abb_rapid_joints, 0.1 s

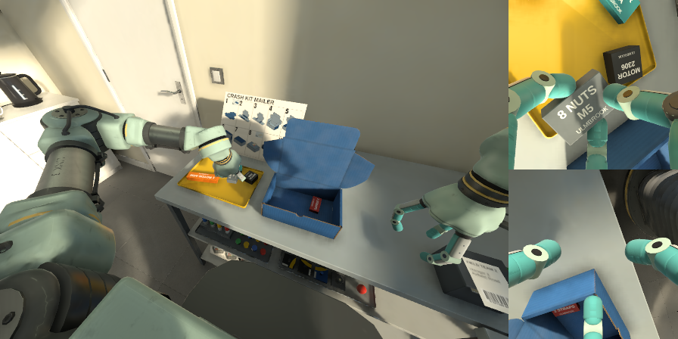R joints 126 48 -119 122 -98 92 91, 403 -233 1050, 0 0 -100, -61 80 0, 59, tips 0 -38 147, 33 19 147, -32 19 147. L joints 100 57 -106 125 -145 88 55, 508 283 965, 47 6 -88, 88 12 47, 29, tips 0 18 143, 25 -10 145, -22 -8 145. Torso joints 370. Base. Head 22 42. Camera 102 33 1411, 68 28 -67, 38 -92 0
T_ROB_R: MoveAbsJ [126.3,48.4,-119.2,122.2,-97.8,92.3,90.8], vmax, fine, tool0;
T_ROB_R: g_MoveTo 59.1;
T_ROB_R: Set_thumb [0.0,-37.8,146.6];
T_ROB_R: Set_index [32.6,18.7,146.9];
T_ROB_R: Set_middle [-32.5,18.6,146.9];
T_ROB_L: MoveAbsJ [99.6,57.3,-106.3,125.1,-144.6,88.4,55.2], vmax, fine, tool0;
T_ROB_L: g_MoveTo 29.5;
T_ROB_L: Set_thumb [0.0,17.7,143.1];
T_ROB_L: Set_index [24.6,-10.3,145.4];
T_ROB_L: Set_middle [-22.3,-8.5,145.2];
Set_torso [370.1];
Set_base [0.0,0.0,0.0];
Set_head [22.5,42.0];

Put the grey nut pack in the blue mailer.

T_ROB_R: MoveAbsJ [126.4,48.4,-119.2,122.1,-97.8,92.4,90.7], vmax, fine, tool0;
T_ROB_R: g_MoveTo 59.2;
T_ROB_R: Set_index [32.3,19.2,146.8];
T_ROB_R: Set_middle [-32.2,19.3,146.9];
T_ROB_L: MoveAbsJ [101.2,45.7,-104.5,123.6,-143.5,93.3,60.4], vmax, fine, tool0;
T_ROB_L: g_MoveTo 14.8;
T_ROB_L: Set_thumb [0.0,15.5,142.2];
T_ROB_L: Set_index [11.4,-6.8,140.6];
T_ROB_L: Set_middle [-9.6,-5.4,140.5];
Set_torso [368.5];
Set_base [0.2,-0.1,0.0];
